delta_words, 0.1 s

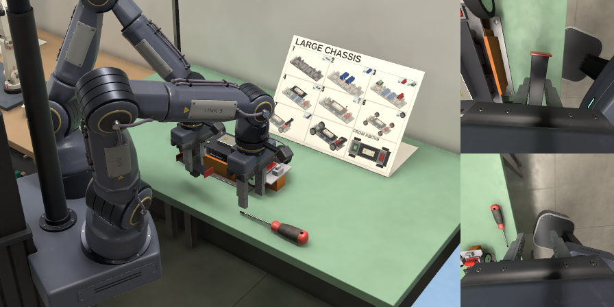R 36 884 1201, 0 100 0, -62 0 -78, 48. L -106 1019 1527, 0 100 0, -72 0 -70, 27. Base. Camera 1101, -1 54 84, 100 1 0

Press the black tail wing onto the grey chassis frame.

R right 0 L down 1 close 27 B500500500
